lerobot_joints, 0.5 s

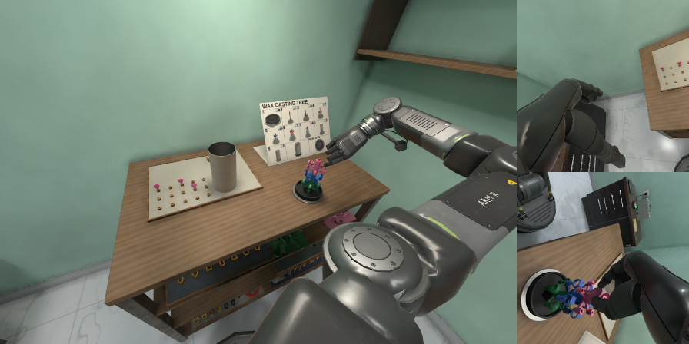R joints 76 120 -76 81 146 -92 -137, 215 -614 184, 51 0 -86, 0 100 0, 6, tips 16 32 124, 16 62 126, 6 45 63, -10 43 56, -22 42 51. L joints 140 20 -68 88 97 -115 71, 367 50 510, 0 1 -100, -100 0 0, 96, tips 15 12 123, 21 -106 124, 4 -106 125, -13 -107 122, -28 -104 102. Torso joints 251. Head -49 37. Camera 95 -68 531, 48 -60 -64, -75 -66 6
{"right_j1.pos": 76.3, "right_j2.pos": 120.1, "right_j3.pos": -75.7, "right_j4.pos": 81.5, "right_j5.pos": 145.5, "right_j6.pos": -92.0, "right_j7.pos": -137.1, "right_grip.pos": 7, "right_thumb_x.pos": 16.3, "right_thumb_y.pos": 32.3, "right_thumb_z.pos": 124.5, "right_index_x.pos": 15.6, "right_index_y.pos": 62.2, "right_index_z.pos": 125.9, "right_middle_x.pos": 6.2, "right_middle_y.pos": 45.2, "right_middle_z.pos": 62.6, "right_ring_x.pos": -10.2, "right_ring_y.pos": 43.2, "right_ring_z.pos": 55.7, "right_little_x.pos": -22.0, "right_little_y.pos": 42.3, "right_little_z.pos": 50.6, "left_j1.pos": 139.7, "left_j2.pos": 20.1, "left_j3.pos": -67.5, "left_j4.pos": 87.8, "left_j5.pos": 97.4, "left_j6.pos": -115.4, "left_j7.pos": 70.7, "left_grip.pos": 100, "left_thumb_x.pos": 15.3, "left_thumb_y.pos": 12.0, "left_thumb_z.pos": 123.1, "left_index_x.pos": 21.1, "left_index_y.pos": -105.7, "left_index_z.pos": 124.2, "left_middle_x.pos": 4.0, "left_middle_y.pos": -106.2, "left_middle_z.pos": 125.3, "left_ring_x.pos": -12.5, "left_ring_y.pos": -106.9, "left_ring_z.pos": 121.5, "left_little_x.pos": -28.1, "left_little_y.pos": -104.4, "left_little_z.pos": 102.2, "t1.pos": 250.8, "pan.pos": -48.9, "tilt.pos": 36.6}

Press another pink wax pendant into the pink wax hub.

{"right_j1.pos": 75.6, "right_j2.pos": 118.5, "right_j3.pos": -75.8, "right_j4.pos": 80.7, "right_j5.pos": 143.8, "right_j6.pos": -93.4, "right_j7.pos": -138.9, "right_grip.pos": 0, "right_thumb_x.pos": 16.4, "right_thumb_y.pos": 41.9, "right_thumb_z.pos": 121.4, "right_index_x.pos": 17.1, "right_index_y.pos": 51.7, "right_index_z.pos": 122.9, "right_middle_x.pos": 6.2, "right_middle_y.pos": 45.3, "right_middle_z.pos": 62.6, "right_ring_x.pos": -10.6, "right_ring_y.pos": 42.7, "right_ring_z.pos": 55.4, "right_little_x.pos": -21.6, "right_little_y.pos": 42.3, "right_little_z.pos": 50.5, "left_j1.pos": 139.7, "left_j2.pos": 20.0, "left_j3.pos": -67.5, "left_j4.pos": 87.8, "left_j5.pos": 97.4, "left_j6.pos": -115.4, "left_j7.pos": 70.7, "left_grip.pos": 100, "left_thumb_x.pos": 15.3, "left_thumb_y.pos": 12.0, "left_thumb_z.pos": 123.1, "left_index_x.pos": 21.1, "left_index_y.pos": -105.7, "left_index_z.pos": 124.2, "left_middle_x.pos": 4.0, "left_middle_y.pos": -106.2, "left_middle_z.pos": 125.3, "left_ring_x.pos": -12.5, "left_ring_y.pos": -106.9, "left_ring_z.pos": 121.5, "left_little_x.pos": -28.1, "left_little_y.pos": -104.4, "left_little_z.pos": 102.2, "t1.pos": 250.8, "pan.pos": -48.9, "tilt.pos": 36.6}
